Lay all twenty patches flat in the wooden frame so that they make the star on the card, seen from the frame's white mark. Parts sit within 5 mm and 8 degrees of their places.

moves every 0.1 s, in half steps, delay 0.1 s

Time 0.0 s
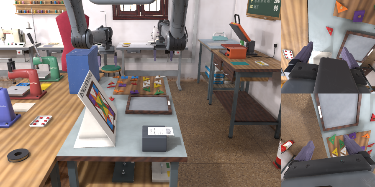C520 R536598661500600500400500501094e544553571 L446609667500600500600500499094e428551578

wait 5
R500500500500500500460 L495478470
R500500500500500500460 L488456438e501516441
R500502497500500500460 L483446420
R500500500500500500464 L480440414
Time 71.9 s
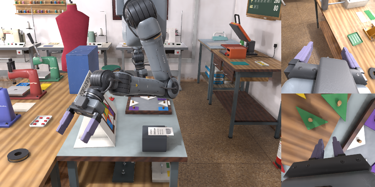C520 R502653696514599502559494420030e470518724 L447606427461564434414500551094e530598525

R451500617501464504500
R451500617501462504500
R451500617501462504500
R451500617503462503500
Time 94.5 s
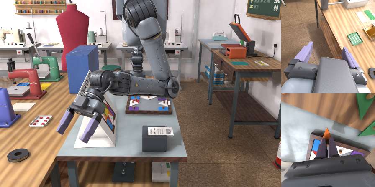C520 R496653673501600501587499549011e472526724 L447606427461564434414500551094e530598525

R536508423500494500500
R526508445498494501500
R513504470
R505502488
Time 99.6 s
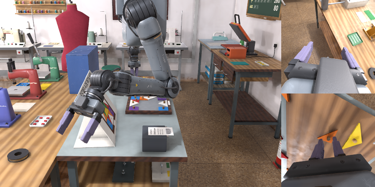C520 R486658773500600500585500553030e474530723 L447606427461564434414500551094e530598525

R500526500
R500524500
R500514500
hold
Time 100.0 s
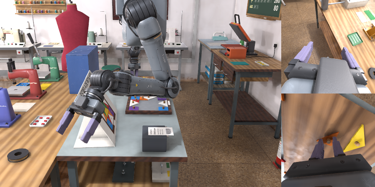C520 R486663773500600500585500553030e475535723 L447606427461564434414500551094e530598525

hold
R500500500500500500470
R500502500
hold
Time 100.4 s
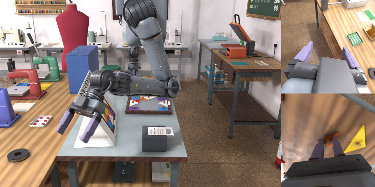C520 R486663774500600500585500553030e476535723 L447606427461564434414500551094e530598525

hold
hold
hold
hold
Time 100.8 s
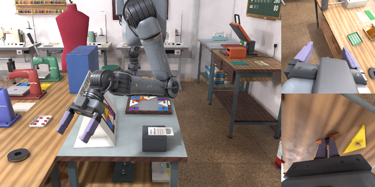C520 R486663774500600500585500553011e476536723 L447606427461564434414500551094e530598525

hold
R500486500
R500470497
R501460489
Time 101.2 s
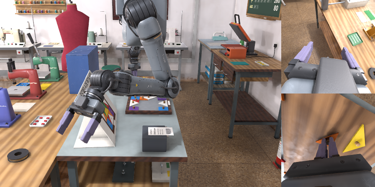C520 R486661773500600500585500553011e475534723 L447606427461564434414500551094e530598525

R502460472
R503468439
R505480408
R506490388
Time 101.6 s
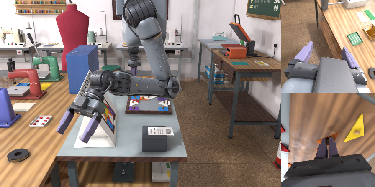C520 R486653764500600500585500553011e471522724 L447606428461564434414500551094e530598525

R506496380
R507500377e495466497
R505500376500502500500e504476499
R507500374e499488498
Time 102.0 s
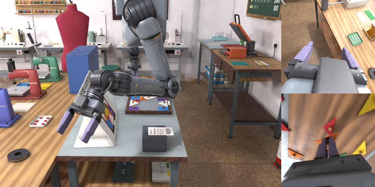C520 R487653737500600500585500553011e468511723 L447606427461564434414500551094e530598525

R508500376
R507502377497500500500
R505502376
R505502376
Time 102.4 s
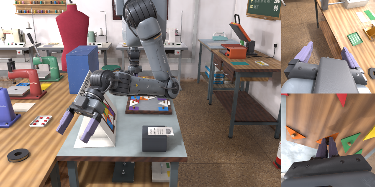C520 R489652709500600500585500552011e468511723 L447606427461564434414500551094e530598525

R507500377
R508500376
R507500377
R505502376500502500500
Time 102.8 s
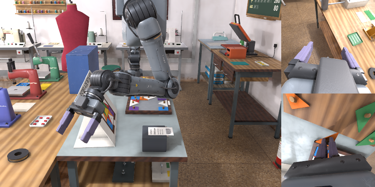C520 R490652681500600500585500552011e469519724 L447606427461564434414500551094e530598525

R505502376
R508502376
R507504377
R506508383
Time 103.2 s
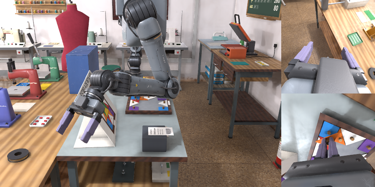C520 R491653653500600500586500552011e475538722 L447606427461564434414500551094e530598525

R506510391e527614452
R504508414e520596453
R501508438500500500500e513572457
R504506468
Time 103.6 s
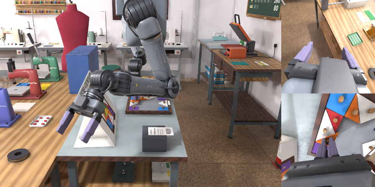C520 R493655631501600500586499552011e481562712 L447606427461564434414500551094e530598525

R499502487
hold
R500500500
hold
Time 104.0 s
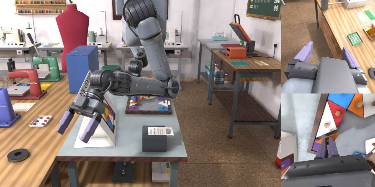C520 R493655629501600500586499552011e481568708 L447606427461564434414500551094e530598525

hold
R498510501
R498520501500498500500
R501524502
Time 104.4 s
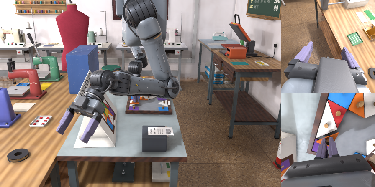C520 R492657629501600500586499552011e482568708 L447606427461564434414500551094e530598525

R500524500
R496518498
R496510498
R496504498
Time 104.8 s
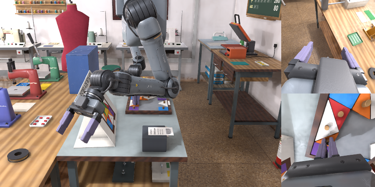C520 R492661628501600500585499552011e483568708 L447606427461564434414500551094e530598525

R496502498500500500519
R499500498
hold
R500500500
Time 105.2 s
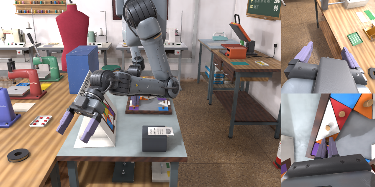C520 R492662628501600500585499552011e483568708 L447606427461564434414500551094e530598525

hold
hold
hold
hold
R500488500
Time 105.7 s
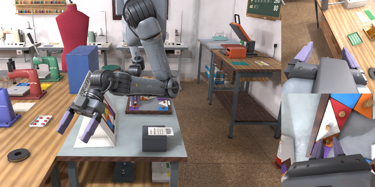C520 R492662628501600500585499552030e483568708 L447606427461564434414500551094e530598525

R498478501
R496472511
R490472525
R478480551
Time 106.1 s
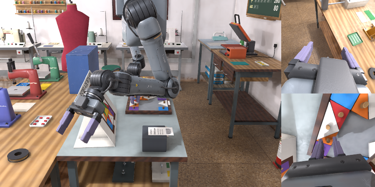C520 R491657629501600500585499552030e482566710 L447606427461564434414500551094e530598525

R467486577
R460490597
R458496606
R457498609
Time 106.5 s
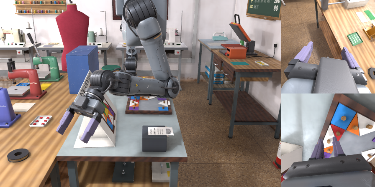C520 R484654645500600500585500552030e477548719 L447606427461564434414500551094e530598525

R455498609
R455500609
R455500609
R455500609
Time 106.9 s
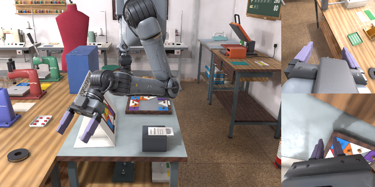C520 R475654669501600500585499552030e469526723 L447606427461564434414500551094e530598525

R453500608
R453500608
R455500609
R455500609501500502500
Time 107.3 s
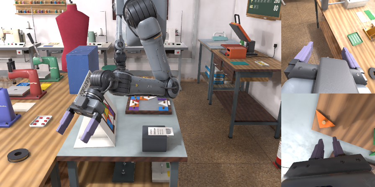C520 R464654694501600500585499552030e466513723 L447606427461564434414500551094e530598525

R455500609
R456500608
R455500606
R453502608
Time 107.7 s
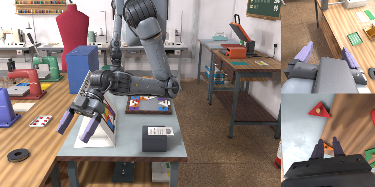C520 R454654718500600500585500552030e465509722 L447606427461564434414500551094e530598525

R455508609
R457512602
R458514595
R467514577
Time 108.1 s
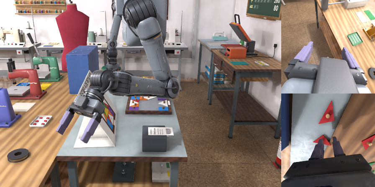C520 R444655742500600500585500552030e465515723 L447606427461564434414500551094e530598525

R478512557
R488508532
R493504514
R497502505
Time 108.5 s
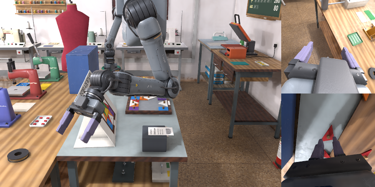C520 R439658755500600500585500552030e466524723 L447606427461564434414500551094e530598525

hold
hold
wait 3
R503500500
hold
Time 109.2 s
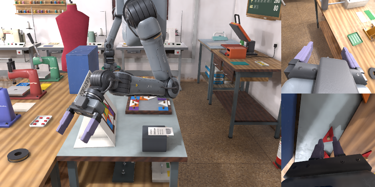C520 R439658756500600500585500552030e466525723 L447606427461564434414500551094e530598525

hold
hold
R500512500
R500526500
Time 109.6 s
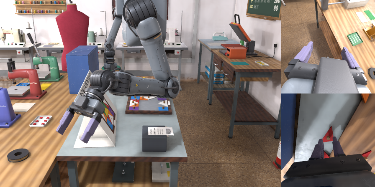C520 R439658756500600500585500552030e466525723 L447606427461564434414500551094e530598525

R500534497
R499530498
R500518500
hold
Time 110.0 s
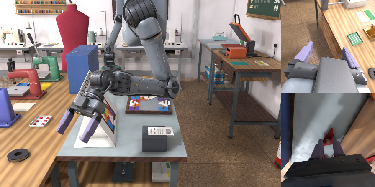C520 R439665756500600500585500552030e467532722 L447606427461564434414500551094e530598525

hold
R500500500500500500470
hold
R499502498
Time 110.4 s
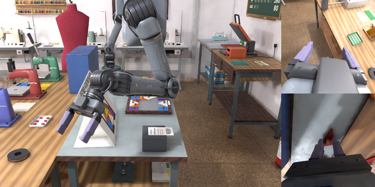C520 R439665756500600500585500552030e467533722 L447606427461564434414500551094e530598525

hold
hold
hold
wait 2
R500482500
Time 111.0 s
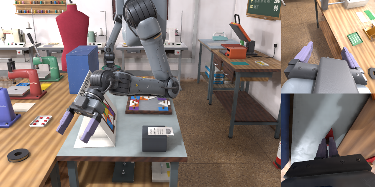C520 R439665756500600500585499552011e467533722 L447606427461564434414500551094e530598525

R502464499
R508452493500502500500
R518452481500504500500
R538464456500508500500
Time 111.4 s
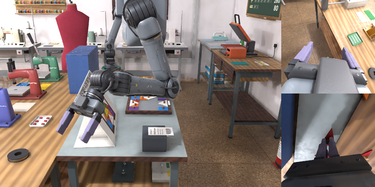C520 R440657754500600501586500551011e466524723 L447606428461564434414500551094e530598525

R558476430497512500500
R574488414497514500500
R580494409500514500500
R578498407500516500500
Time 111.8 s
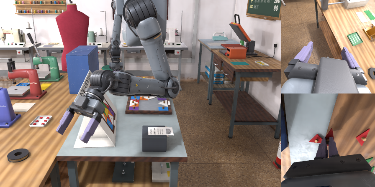C520 R454653738500600500590500543011e465510722 L447606427461564434414500551094e530598525

R578500407500516500500
R580500406500514500500
R580500406500514500500
R578502407499516498500
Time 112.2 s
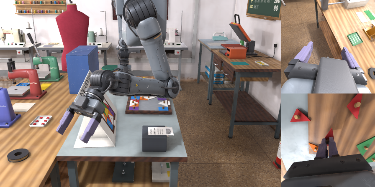C520 R471652717500600501595500532011e465507722 L447606427461564434414500551094e530598525

R578502407499516498500
R578500407498516501500
R580500406500516500500
R580502406500516500500
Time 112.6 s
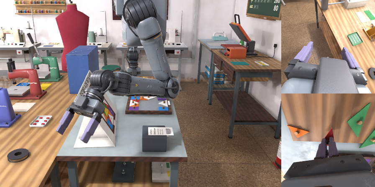C520 R489652696500600500598499520011e467513723 L447606427461564434414500551094e530598525

R578502407500514500500
R580502406500514500500
R578504407500516500500
R577508411500514500500
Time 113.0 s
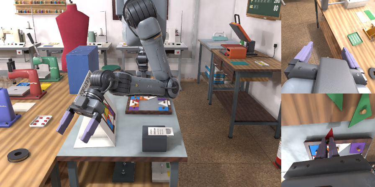C520 R507653675501600500600499508011e474528724 L447606427461564434414500551094e530598525

R569510418501512502500e562598477
R554508434501512502500e554580474
R538506453500508500500
R521504476500504500500
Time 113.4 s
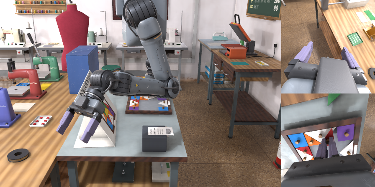C520 R521654659501600501600499499011e488548719 L448605427461564434414500551094e530598525

R508504491
R502502496
hold
hold
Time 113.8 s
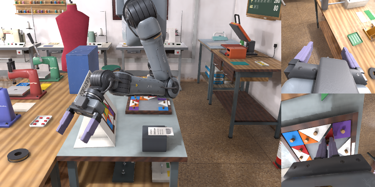C520 R523655656501600501600499497011e491552717 L447606427461564434414500551094e530598525

R498510501
R498520501
R498524501
R501524502
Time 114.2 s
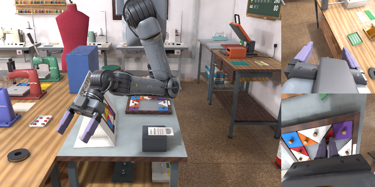C520 R522658656501600501600499498011e491553717 L447606427461564434414500551094e530598525

R504518505
R504510507
R502506506
R501502504500500500519
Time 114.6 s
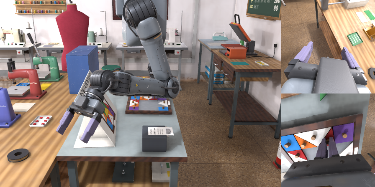C520 R523661658501600501600499497011e491554716 L447606427461564434414500551094e530598525

hold
hold
hold
hold
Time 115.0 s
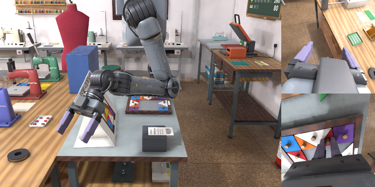C520 R523661658501600500600499497026e491554716 L447606427461564434414500551094e530598525

hold
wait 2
R500490500
R498476501
R494468511500498500500
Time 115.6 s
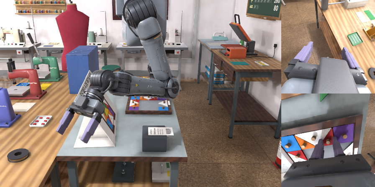C520 R523661658501600500600499497030e491554716 L447606427461564434414500551094e530598525

R487468525501496502500
R471476555504492502500
R454486581505488503500
R441492597505486506500
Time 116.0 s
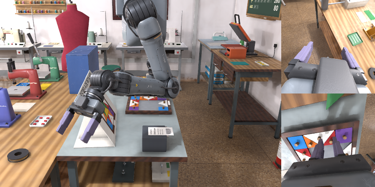C520 R520654664500600502600500501030e487546720 L448606427461564434414500551094e530598525

R441496605507486505500
R441498608507486505500
R439498607507486505500
R441500608508486503500
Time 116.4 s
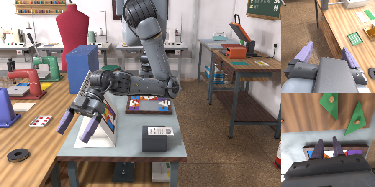C520 R507653687496600507599504512030e476529724 L447606427461564434414500551094e530598525

R441500608508486503500
R438500608508484503500
R438500608508484503500
R441498608508486503500
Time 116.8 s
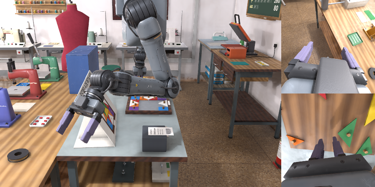C520 R493653711492599512597505524030e469517724 L447606427461564434414500551094e530598525

R439498607508486503500
R439498607510486502500
R439500607510486502500
R438500608508486503500
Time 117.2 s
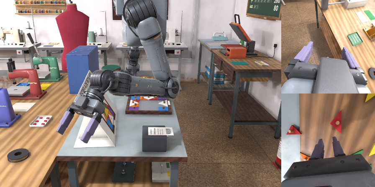C520 R480653736488598517594506535030e467512723 L447606427461564434414500551094e530598525

R441498608508486501500
R441498608510486502500
R439500607510486502500
R441504605510486502500
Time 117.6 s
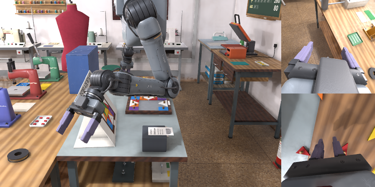C520 R466653760484596522589505545030e467514723 L447606427461564434414500551094e530598525

R439506607510486502500
R444510603511486501500
R447514594510488502500
R458514574508490501500
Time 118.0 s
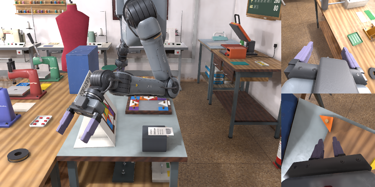C520 R453654784480594527584502555030e470525723 L447606428461564434414500551094e530598525

R471512552506492500500
R483508529
R494506511503500500500
R498502504503500500500
